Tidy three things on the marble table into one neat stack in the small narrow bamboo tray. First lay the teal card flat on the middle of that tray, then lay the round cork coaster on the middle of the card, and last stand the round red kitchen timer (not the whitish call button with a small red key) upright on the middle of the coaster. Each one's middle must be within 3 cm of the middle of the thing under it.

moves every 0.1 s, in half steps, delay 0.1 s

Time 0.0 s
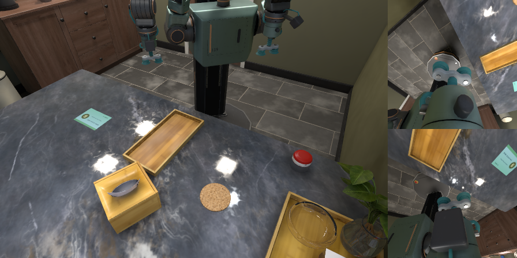C543 R460593448500600500402501478040e494505513 L563580433500600500402500479040e589518508

hold
R500506500 L500504500
R500518500e500518500 L500518500e500518500
R500536500e500536500 L500536500e500536500
R500548500e500546500 L500550500e502546499
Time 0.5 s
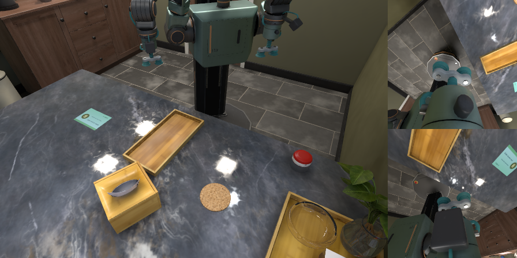C543 R460595448500600500402501478040e494506512 L562582433500600500402500479040e589519508

R500552500e500544496 L500552500e503544498
R500550500e501544497 L500548500e503544498
R500542500e502542499 L500542500e500542500
R500536500e500542504 L501536502e498540501
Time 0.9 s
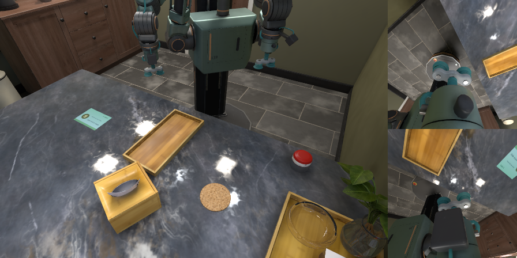C543 R460606448500600500402501478040e494516512 L562593433500600500402500479040e589529508

R500524500e501538509 L501524502e496536505
L500508500
hold
hold
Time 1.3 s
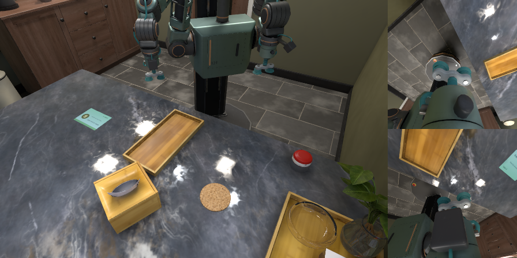C543 R460610448500600500402500478040e494523513 L562597433500600500402500479040e589536509

hold
hold
R487504501 L509500506
R469510500500504500500 L518500514
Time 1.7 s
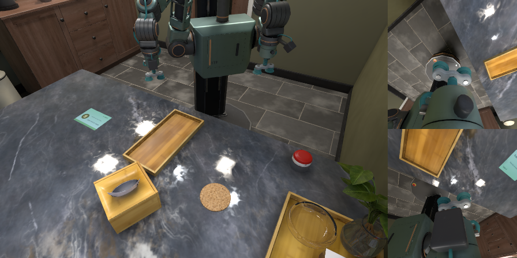C543 R460610448500600500402501478040e494523513 L563597433500600500402500479040e589535508

R442520498500514500500 L534500528
R418528497500524500500e476510447 L549500540
R402532498500532500500e478520427 L562500551
R397532498498536501500e460520433 L571500557
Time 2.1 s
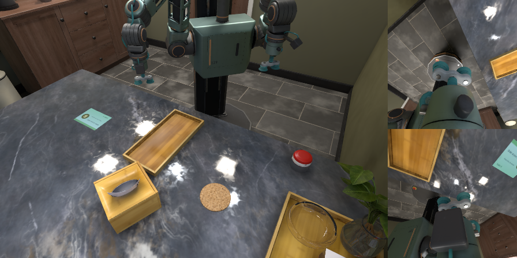C543 R446615448501600500400501490040e489524506 L571597440500600500402500479040e596532513

R395534498498540501500 L575500559
R395534498500540500500 L573498560
R392536497501540502500 L573500560
R394536496499540503500 L574500558
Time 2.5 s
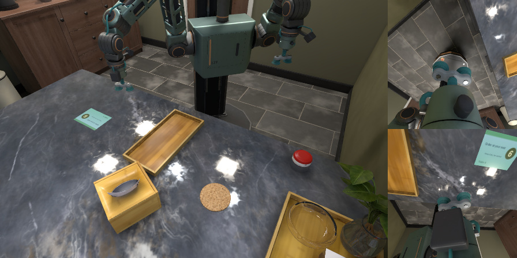C543 R423622447501600500402501519040e477527494 L586597453500600499402500479040e609527525

R396534496498540501500 L568500552
R395534498498540501500 L559498548
R395534498499540503500 L540500534
R396538496499540503500 L524500520
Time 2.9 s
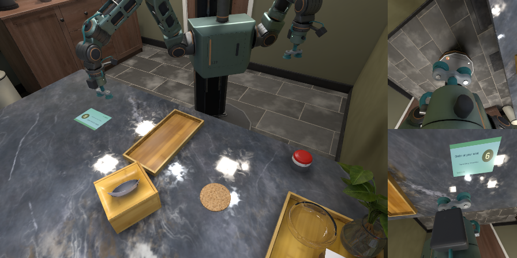C543 R401630447501600500411501546040e458533488 L600597464500600500402500479040e619524537

R405548496498536501500 L513500509
R421556495498530501500
R451550497498518501500 L500500500
R480538498
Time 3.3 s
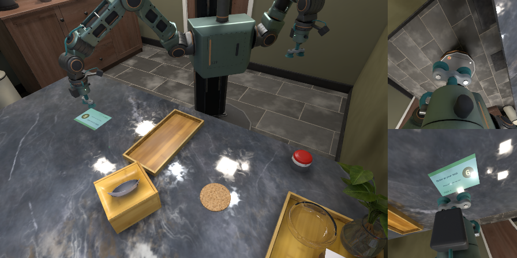C543 R383640446500600500425500566040e441542485 L602597465500600500402500479040e620524540

R496518498
hold
R502500499500502500500
hold
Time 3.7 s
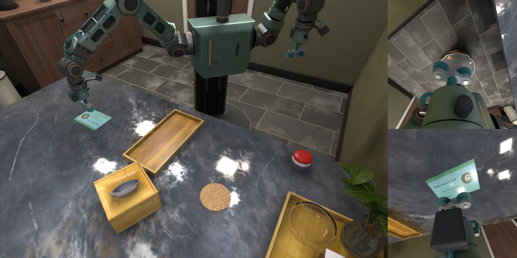C543 R381644446500600500426500567040e437545483 L602597465500600500402500479040e620524539

hold
R499514503
R498530504
R496554505
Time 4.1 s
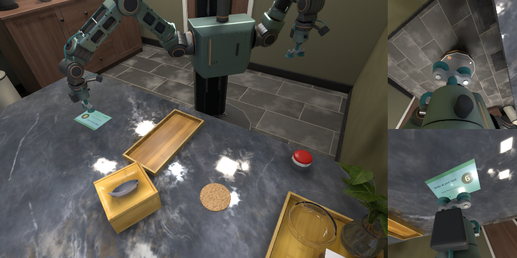C543 R381645447500600500426500567040e437546483 L602597465500600500402500479040e620524539

R495570503
R497564502
R498544501
R501528502
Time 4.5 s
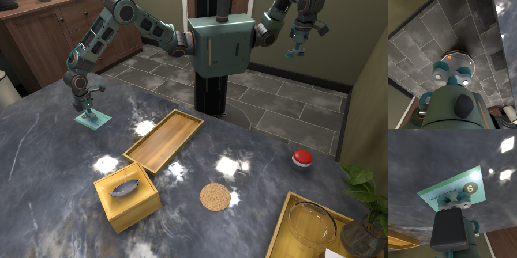C543 R380658447500600500426500568040e433552479 L602597465500600500402500479040e620524539

R500518500
R500512500
hold
hold
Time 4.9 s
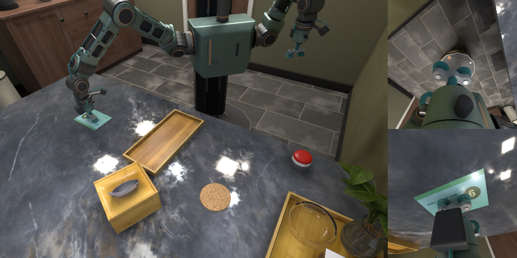C543 R380661447500600500426500567040e431554478 L602597465500600500402500479040e620524539

R500502500500500500460
hold
hold
hold
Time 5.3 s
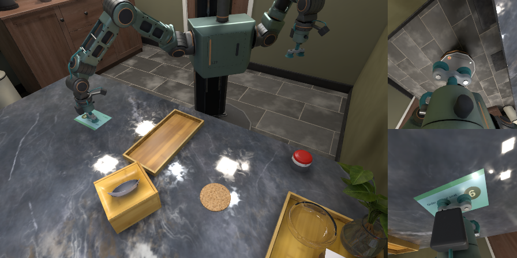C543 R380661447500600500426500567000e431554478 L602597465500600500402500479040e620524539

hold
hold
hold
hold
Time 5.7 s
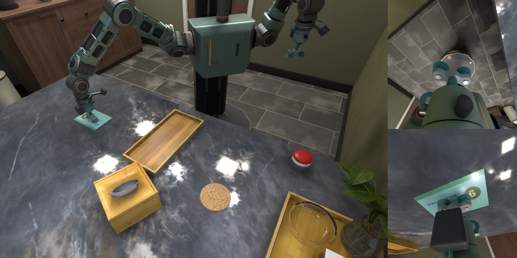C543 R381662447500600500426500567000e431554478 L602597465500600500402500479040e620524539

R500490500
R500474500
R504452500
R510440496
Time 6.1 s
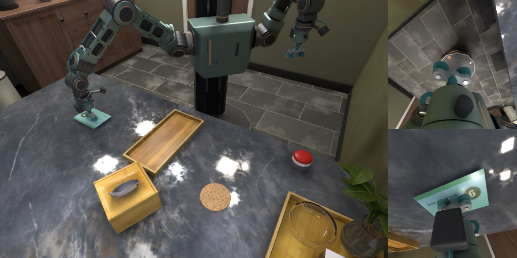C543 R381658447500600500426500567000e432553478 L602597465500600500402500479040e620524539

R511448495
R510464496
R505484497
hold
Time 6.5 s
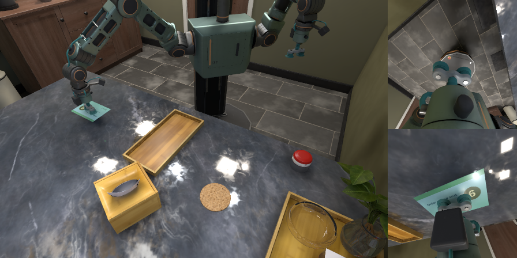C543 R383648446500600500426500567000e436547482 L602597465500600500402500479040e620524539

hold
hold
R511500495500498500500
R526500489500496500500
R548500479500486500500
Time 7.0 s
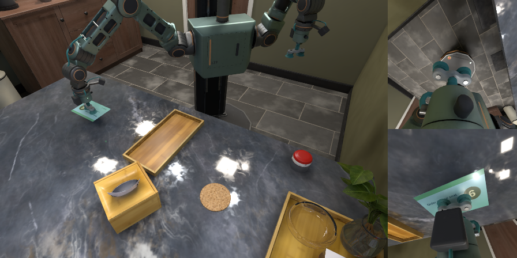C543 R384648446500600500426500567000e437547482 L602597465500600500402500479040e620524539

R564500474500476500500
R570500473500468500500
R567500472500464500500
R565500471500462500500
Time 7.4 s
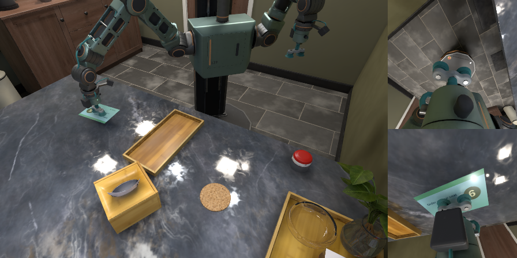C543 R396648441500600500416500555000e446544478 L602597465500600500402500479040e620524539

R565500471500462500500
R566500473500462500500
R566500473502462499500
R566500473502462499500e552502482
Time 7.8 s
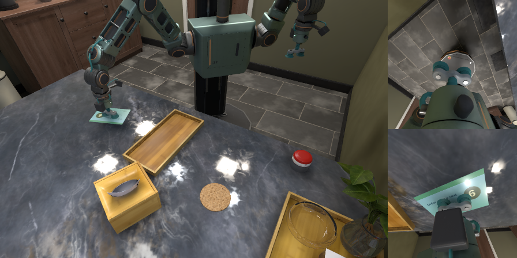C543 R410648435499600500405500530000e456543475 L602597465500600500402500479040e620524539

R566500473500462500500
R566500473499462498500
R565500471499462498500
R565500471500462500500
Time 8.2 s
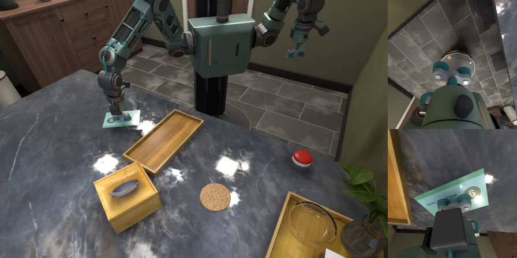C543 R424648429500600500400500502000e467543472 L602597465500600500402500479040e620524539

R566500473500462500500
R566500473500462500500
R564500474500464500500
R566500473500462500500
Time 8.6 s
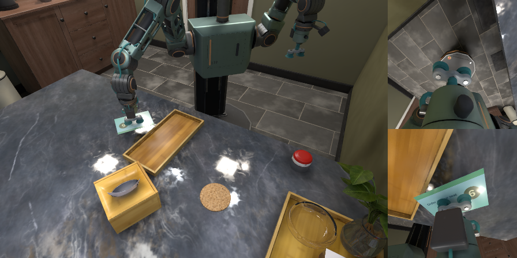C543 R437648424500600500403500475000e476544470 L602597465500600500402500479040e620524539

R565500471500462500500
R565500471500462500500
R566502473501462497500
R566504473501462497500
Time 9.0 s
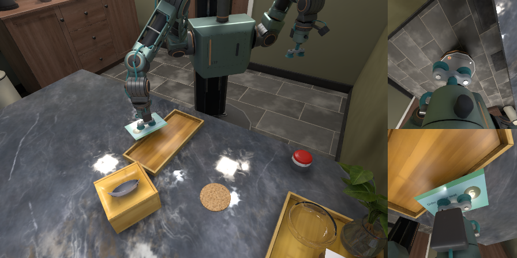C543 R451648418499600500414499449000e485545469 L602597465500600500402500479040e620524539

R567510472500464500500
R571524470500472500500
R569540471500482500500
R543548482499492498500
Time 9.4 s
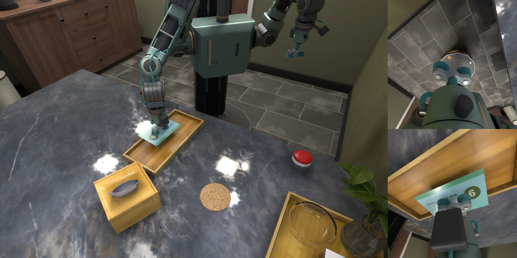C543 R466650412500600500429500429000e493549467 L602597465500600500402500479040e620524539

R516546492
R499532498
R498520501500500500530
R498512501
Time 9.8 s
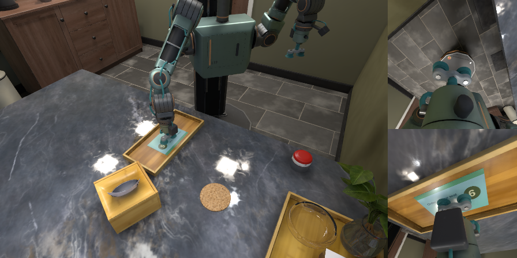C543 R471659409501600500432500427000e495554463 L602597465500600500402500479040e620524539

hold
hold
hold
hold
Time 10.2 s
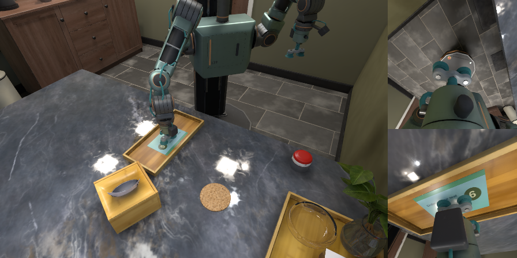C543 R471660409500600500432500427040e495555462 L602597465500600500402500479040e620524539

hold
hold
R500490500
R500470500
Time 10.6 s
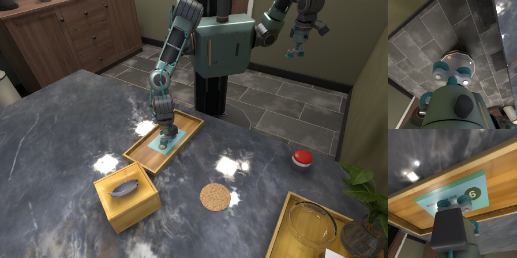C543 R471660409500600500432500427040e495555462 L602597465500600500402500479040e620524539

R502440496497504499500
R510416489494510499500
R522404472491518496500
R534412453489524493500
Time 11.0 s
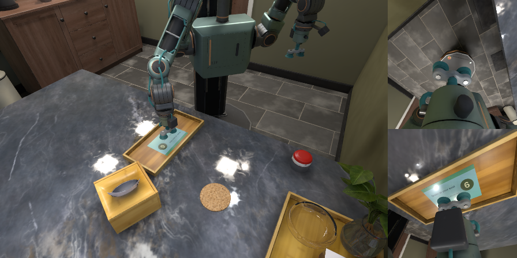C543 R473647407501600497429499430040e495548468 L602597465500600500402500479040e620524539

R549434431487526491500
R560460418487526491500
R567480411486528492500
R567492411486528492500
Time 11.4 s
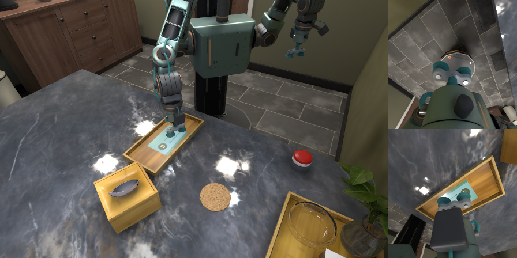C543 R484634392505599488417497445040e492545470 L602597465500600500402500479040e620524539

R568498408485528491500
R566502406485528491500
R569502407483528492500
R570502409484526493500
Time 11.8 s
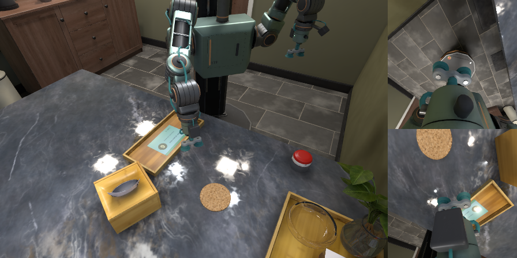C543 R498633373507597477407498464040e492554462 L602597465500600500402500479040e620524540

R568502413486524492500
R561504420489520493500
R544502439491512496500
R529502460
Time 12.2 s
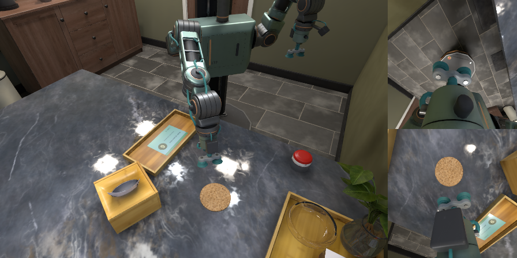C543 R511633356507595468402500479040e494569453 L602597465500600500402500479040e620524540

R514502482
hold
R500500500
hold
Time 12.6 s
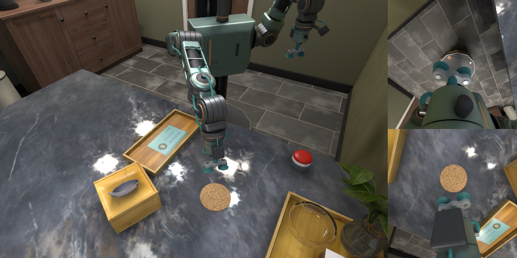C543 R513634352506594467402500480040e495577450 L602597465500600500402500479040e620524539

R500500500498494501500
R500500500497460514500
R500500500494422528500
R500500500493402535500
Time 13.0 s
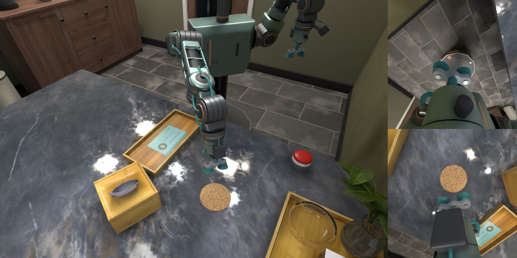C543 R513634352507594466408493462040e495577450 L602597465500600500402500479040e620524539

R500500500495400536500
R499500498495400536500
R500500500493398535500e485540483
R500500500493398535500
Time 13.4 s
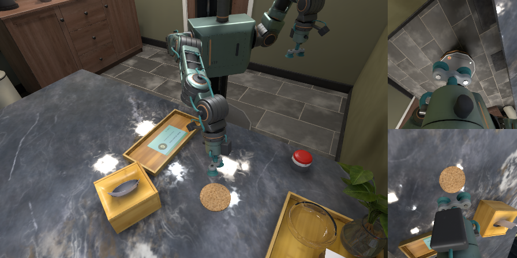C543 R514634352507594466462471412040e495582448 L602597465500600500402500479040e620524539

R498500501492400536500
R498502501492400536500
R500500500495398536500
R500500500493400535500e492516495
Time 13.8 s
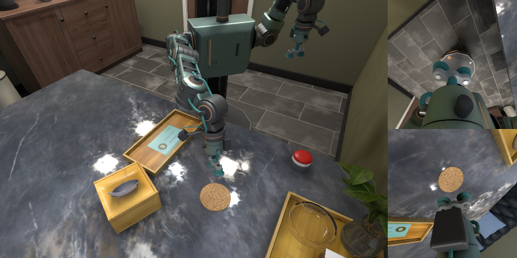C543 R513634352506594466539466414040e491590445 L602597465500600500402500479040e620524539

R500500500493400535500e500500500
R500498500492400536500
R500498500492398536500e500496500
R499500498492398536500
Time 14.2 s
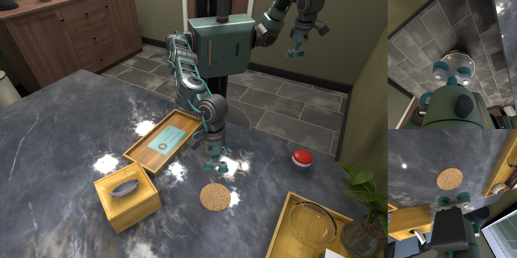C543 R513634352507594466592481466040e490592444 L602597465500600500402500479040e620524540

R502500499493406535500e502496503
R502506492493440523500
R504510481490476506500
R505518466482496497500e504510500
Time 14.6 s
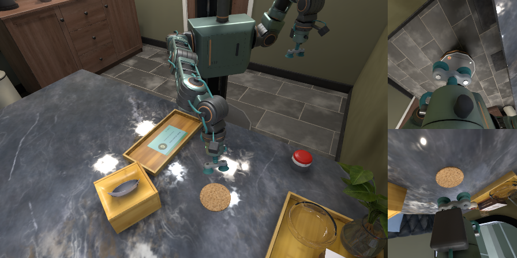C543 R514634351507593465598500519040e490592444 L602597465500600500402500479040e620524539

R503526456472502494500e515498502
R506526454467502492500e530490507
R508524453464500492500e541492510
R505522452464502492500e546502509
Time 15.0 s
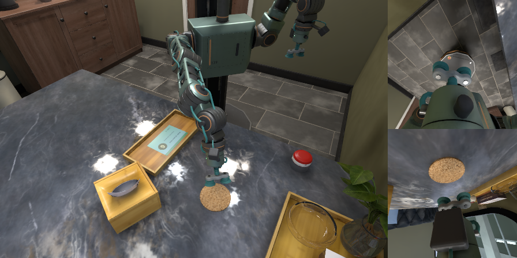C543 R515640343510585448598500520040e493593445 L602597465500600500402500479040e620524539

R504524450464502492500e542514507
R504524450465502493500e534524505
R505524452465500493500
R506520461475500494500
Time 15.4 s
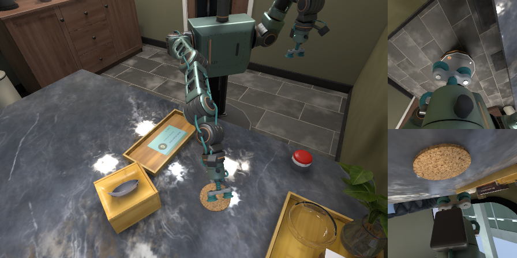C543 R516645332514569429598500519040e500596446 L602597465500600500402500479040e620524539

R504514472486502497500
R500508486
R501502494497500499500
hold
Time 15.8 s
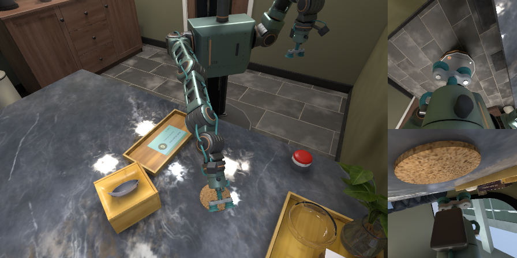C543 R516647328515562423598500519040e498604445 L602597465500600500402500479040e620524539

hold
R500514500
R500528500
R500542500
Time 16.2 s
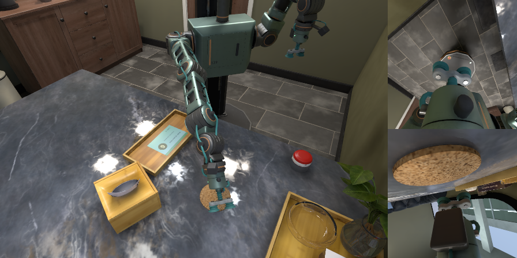C543 R517649328515562423598500519040e497605444 L602597465500600500402500479040e620524539

R501546502
R498536515
R494518532
R490506549
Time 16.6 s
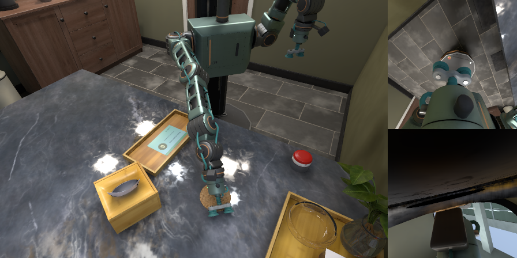C543 R516657329515561423598500519040e500608445 L602597465500600500402500479040e620524539

R488502552
R487502551e556454529
R489502550e544458529
R490502551e540464527
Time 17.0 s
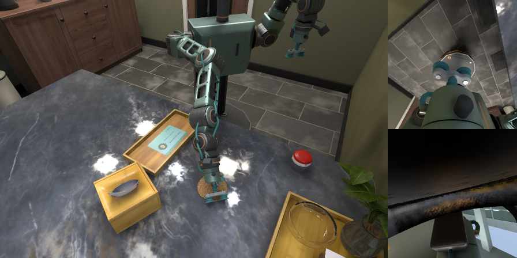C543 R514657340515561422598500519040e516596451 L602597465500600500402500479040e620524539

R491502550e532464525
R492502543e517462520
R494500532e506466513
R496488517e493464507
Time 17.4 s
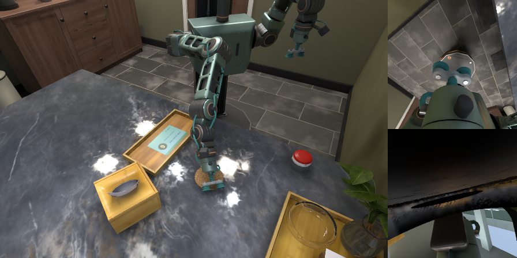C543 R512657350515561422598500519040e522588457 L602597465500600500402500479040e620524539

R499474503e485466502
R499462498507504500500e484464505
R498458501516508499500
R500464507526512500500
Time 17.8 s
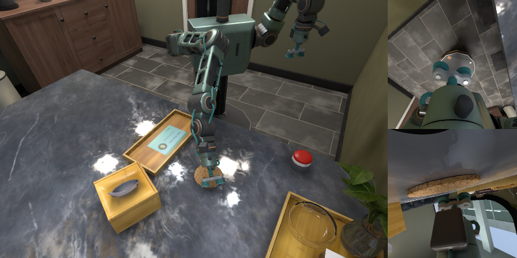C543 R512651351514564424599499517040e520581458 L602597465500600500402500479040e620524539

R497476511532516499500
R497484514537518498500
R498488515537518498500
R496490517536518497500
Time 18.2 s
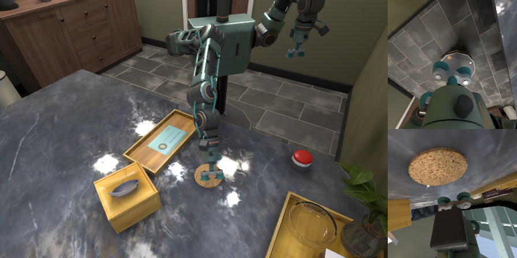C543 R512647353507580440600495505040e516576457 L602597465500600500402500479040e620524539

R497490518536518497500
R496492519537516498500
R496494519537516498500
R496496519537518498500
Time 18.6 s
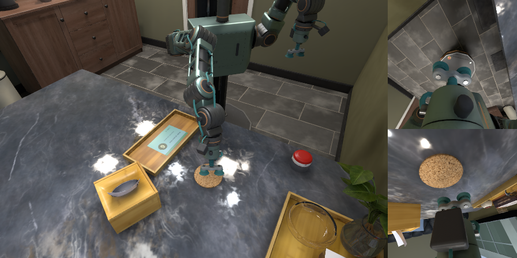C543 R511645357502592462599494491040e507577453 L602597465500600500402500479040e620524539

R498494520535518499500
R497494518535516499500
R496492519534516498500
R492494521529514498500
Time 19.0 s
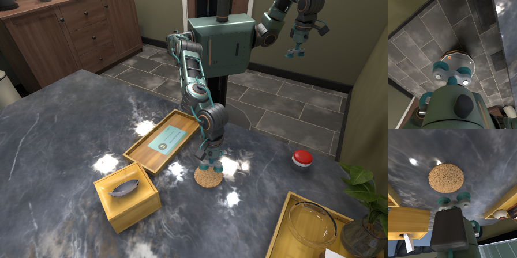C543 R511643361499599486597497477040e495585447 L602597465500600500402500479040e620524539

R495494522522512498500
R498496515513506499500
hold
hold
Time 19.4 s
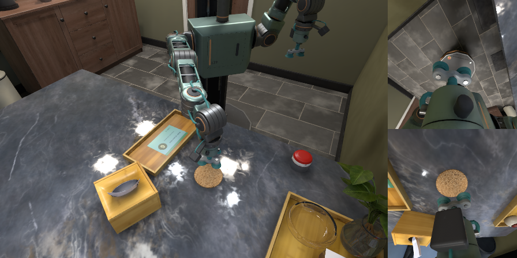C543 R509642365501600500596500470040e491592445 L602597465500600500402500479040e620524539

hold
R500514500
R500530500
R500556500
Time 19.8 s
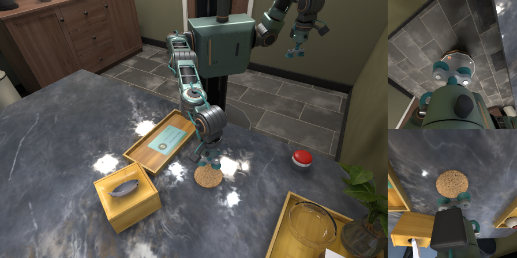C543 R509644365500600500596500471040e491593444 L602597465500600500402500479040e620524539

R499570498
R499562498
R500544500
R502528499
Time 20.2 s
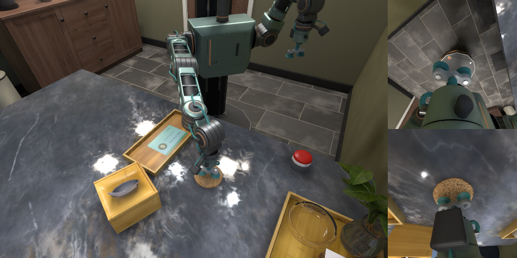C543 R509657364500600500596500471040e491599444 L602597465500600500402500479040e620524539

R500520500
R500512500
hold
hold
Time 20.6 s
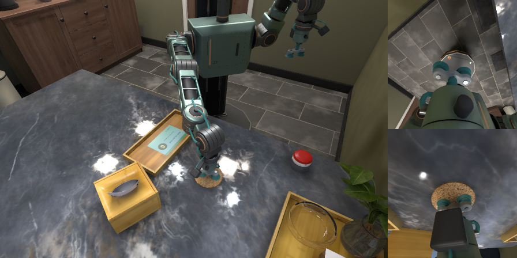C543 R509660364500600500596500471040e491601443 L602597465500600500402500479040e620524539

R500502500500500500460
hold
hold
hold
hold
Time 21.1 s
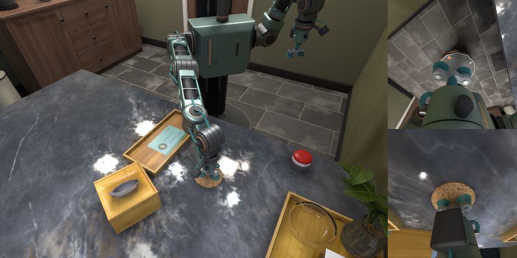C543 R509660364500600500596500471000e491601443 L602597465500600500402500479040e620524539

hold
hold
hold
R500490500
